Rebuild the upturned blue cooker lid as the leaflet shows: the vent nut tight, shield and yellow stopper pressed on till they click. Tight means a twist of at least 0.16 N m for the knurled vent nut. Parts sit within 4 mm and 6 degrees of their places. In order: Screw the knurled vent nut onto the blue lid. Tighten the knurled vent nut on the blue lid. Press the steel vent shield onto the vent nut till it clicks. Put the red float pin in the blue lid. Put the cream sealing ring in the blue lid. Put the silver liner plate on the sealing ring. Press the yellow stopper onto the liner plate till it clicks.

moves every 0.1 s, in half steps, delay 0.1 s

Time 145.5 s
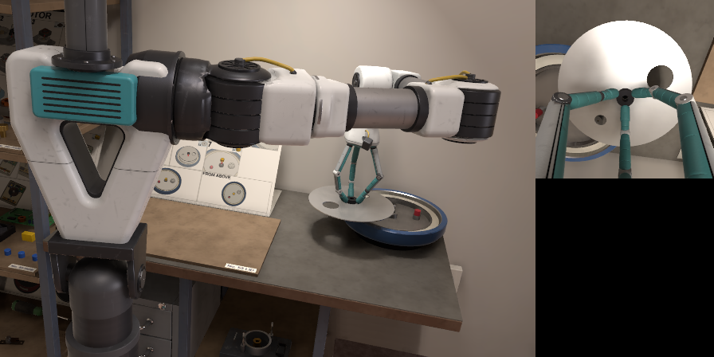C522 R564632545501600501414500552022t500483699i516510699m486509699e584549458

R563500525500546500500
R564500523501548498500
R564498523501548498500
R563498525503548499500
R563498525503548499500
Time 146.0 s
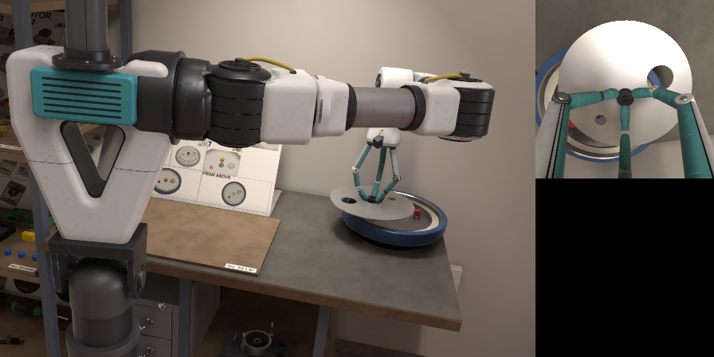C522 R579633550501600500438501578022t500483699i516510699m486509699e583549461

R561498524501546498500e490498530
R560498522500546500500e489496534
R552496521500540500500
R541496516501530498500
R524496510501520498500
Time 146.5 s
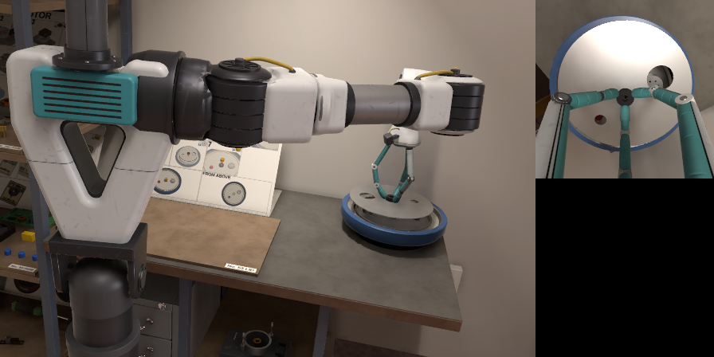C522 R593634556500600500468501595022t500483699i516510699m486509699e581549467

R512496503i486490494m513493495
R503494499
hold
hold
hold
hold
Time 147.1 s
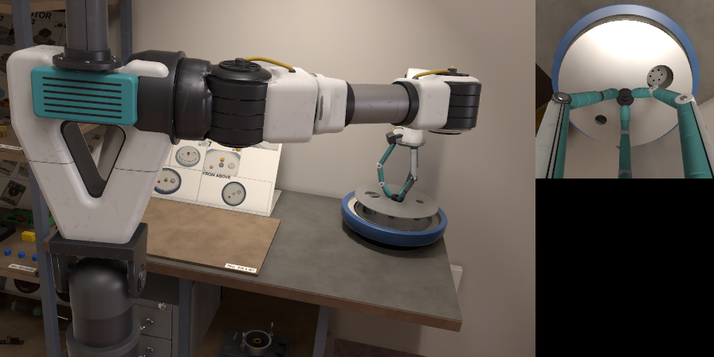C522 R596634557501600500477500597022t500483699i516510699m486509699e580549469

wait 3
R495506496501502498500
R495516496501502496500
R495522496
R497520497
R496518499
R497520497
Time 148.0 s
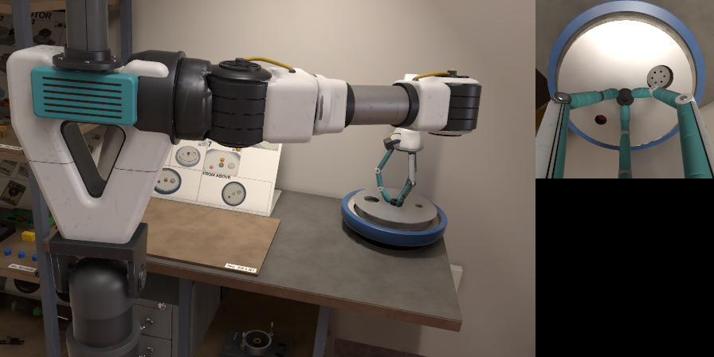C522 R596638557503600500478500597022t500483699i516510699m486509699e581550469

R497520497
R499518497
hold
hold
hold
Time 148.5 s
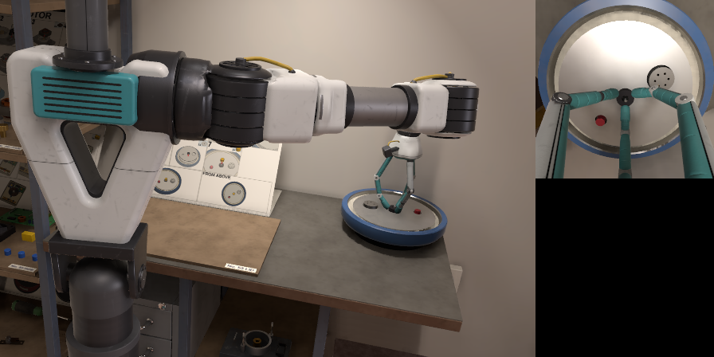C522 R596642557502600500478500597022t500483699i516510699m486509699e580551469

R497496497
hold
Rt500507498i490493496m510495496
R497496497t500502499i496498499m503498499
Rt500499500i501500500m499500500
Rt500499500i501500500m499500500
Rt500498500i502501500m499501500
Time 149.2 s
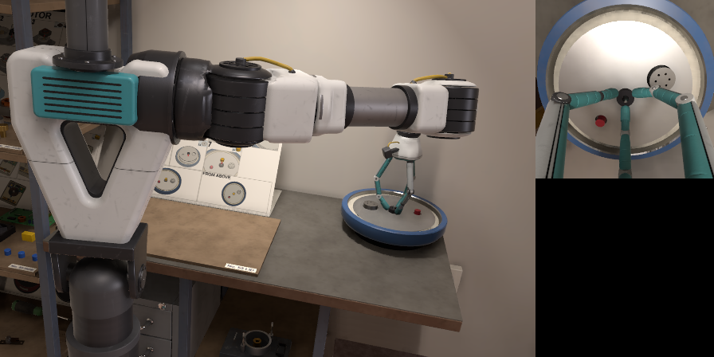C522 R596643557502600500478500597023t500482699i516510699m485509699e580551469

Rt500498500i502501500m498501500
Rt500494500i505502500m494503500
Ri504502500
Ri502501500
hold
R496492499
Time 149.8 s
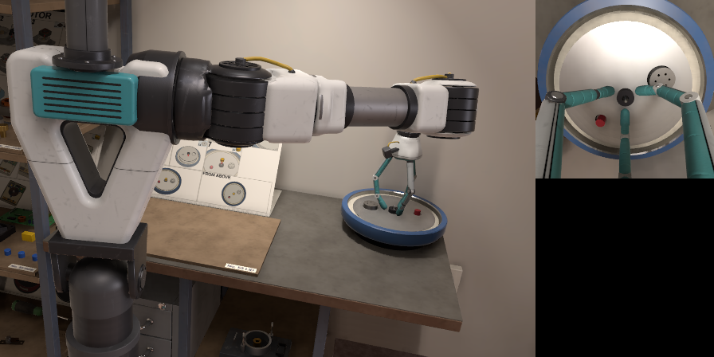C522 R596643557502600500478500597037t500475699i522513700m479513700e580551469

R496472499
R493448497
R471424493500494500500
R442416490500486500500
R406436487500476500500
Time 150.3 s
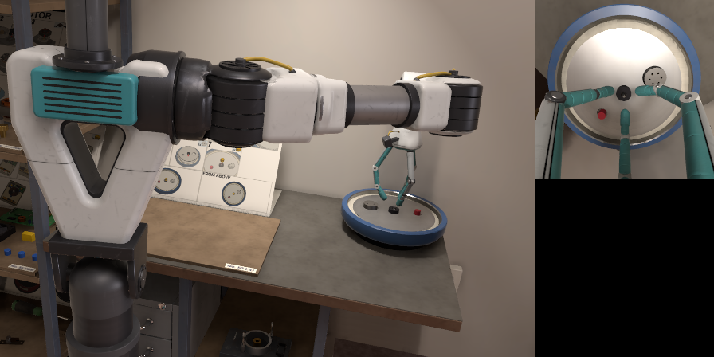C522 R595636557502600500477500597037t500475699i522513700m478513700e581549468

R382466483500470500500
R367488482500466500500
R362498480497466501500
R362500480497466501500e496498509
R362502480499466502500e495492519
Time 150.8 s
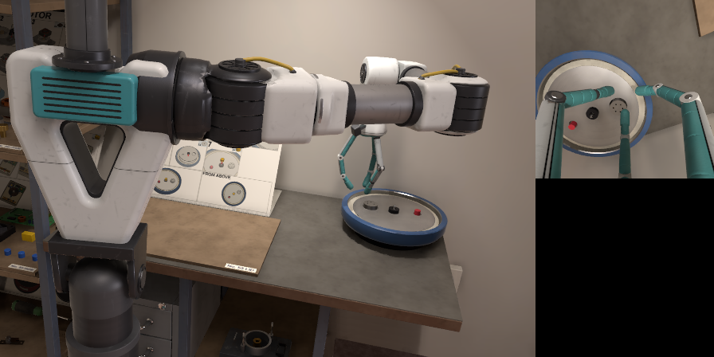C522 R568628554503600501454500589037t500475699i522513700m478513700e582548465

R364502480499466502500e490492524
R364502480499464502500e488496530
R364500480499464502500e482502540
R364502480499466502500e480500546
R362504480497466501500e475504552
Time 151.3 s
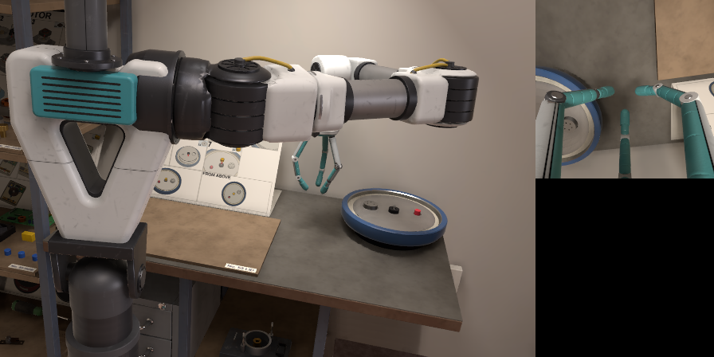C522 R539629551502600501433501574037t500475699i522513700m478513700e580546471

R362504480497466501500e470502559
R362502480499466502500e464502563
R363502478500466500500e462500564
R363502478500466500500e456500569
R362502480499464502500e447500574
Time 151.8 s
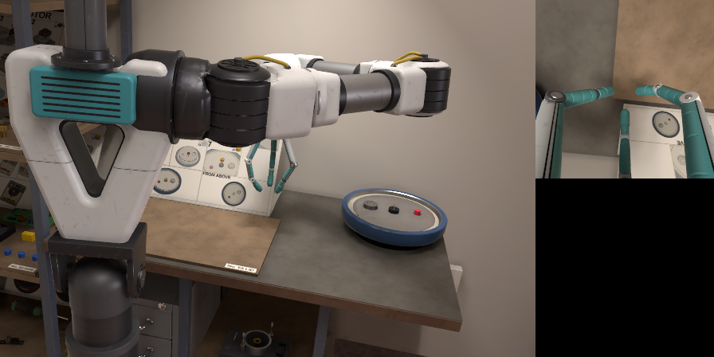C522 R509630548502600501416501554037t500475699i522513700m478513700e573546485

R364504480499464502500
R363502482499466502500
R363500482499466502500
R363500482500466500500
R365502481500466500500
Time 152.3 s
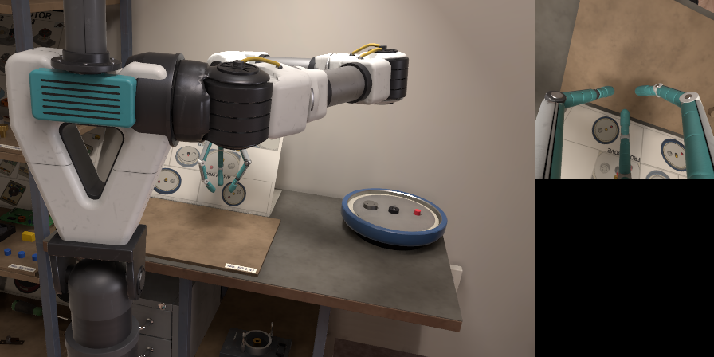C522 R479631545501600501405501530037t500475699i522513700m478513700e558546503

R364500480500466500500e404500569
R363502482499466502500e404500563
R360502483501464503500
R363506482501464503500
R365502483501466503500
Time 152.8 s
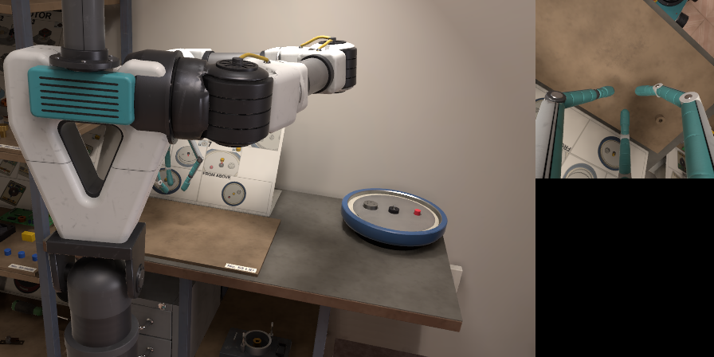C522 R449632542501600501400501504037t500475699i522513700m478513700e536546520

R365504481500466500500
R368510480500466500500
R383532481500470500500
R404554486501476503500
R442564490501486503500
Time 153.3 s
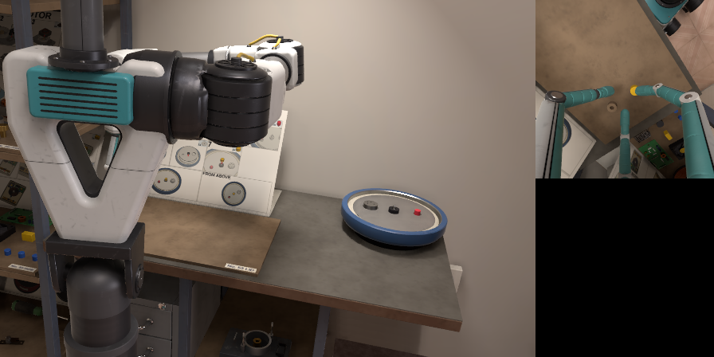C522 R421636539501600501402501480037t500475699i522513700m478513700e510549529

R474558496
R493536497
R499516497
hold
hold
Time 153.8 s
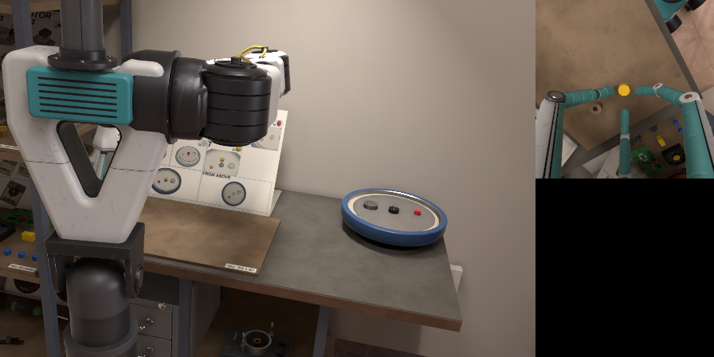C522 R416645538500600501403500475037t500475699i522513700m478513700e503555530

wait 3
R499500497
hold
hold
R500514500
R502528501
R503540499
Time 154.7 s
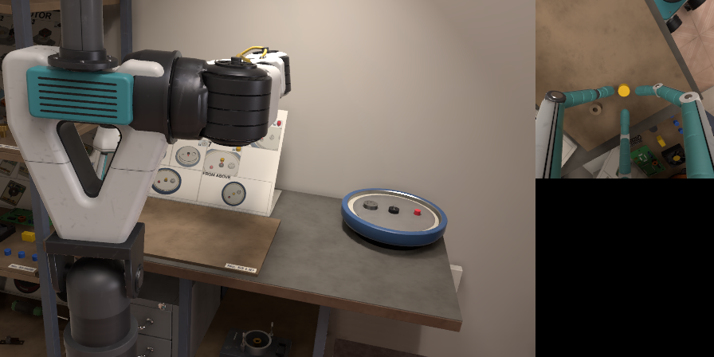C522 R416646538500600501403500476037t500475699i522513700m478513700e503556530

R500542500
R499536497
R499526497
R499514497
hold
